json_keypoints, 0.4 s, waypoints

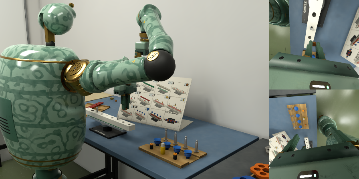R 287 -338 387, 0 0 -100, -99 -17 0, 110. L 414 -49 163, 0 1 -100, 100 0 0, 13. Base. Camera -510 -1134 586, 66 72 -23, 74 -67 -1
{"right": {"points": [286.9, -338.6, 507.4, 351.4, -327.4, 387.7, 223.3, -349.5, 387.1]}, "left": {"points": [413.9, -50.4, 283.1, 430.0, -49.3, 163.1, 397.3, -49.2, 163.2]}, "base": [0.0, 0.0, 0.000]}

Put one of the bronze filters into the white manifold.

{"right": {"points": [286.6, -338.3, 507.3, 351.6, -327.2, 387.8, 223.4, -349.1, 386.8]}, "left": {"points": [397.6, -63.8, 242.8, 406.6, -63.7, 122.7, 386.6, -63.5, 122.9]}, "base": [0.2, 0.3, 0.001]}
